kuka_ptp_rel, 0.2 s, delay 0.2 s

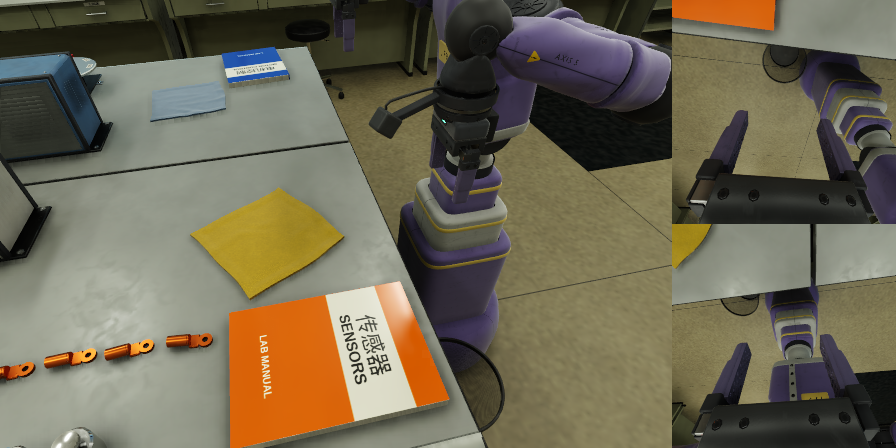R joints 109 9 -67 89 -77 115 -95, 327 23 261, 0 0 -100, 0 -100 0, 68. L joints 74 95 -48 109 98 -107 15, 266 373 189, 0 0 -100, -2 -100 0, 68. Torso joints 303. Camera 487 756 495, -13 -72 -68, -98 20 -3

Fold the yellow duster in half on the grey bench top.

R: PTP_REL {A1 -0.87, A2 0.28, A3 -0.45, A4 0.72, A5 -0.49, A6 -0.59, A7 0.08}
L: PTP_REL {A1 5.25, A2 -8.26, A3 -8.92, A4 -1.21, A5 -3.93, A6 1.87, A7 -3.84}
L: GRIP(34.0)
SET_torso({t1 5.3})
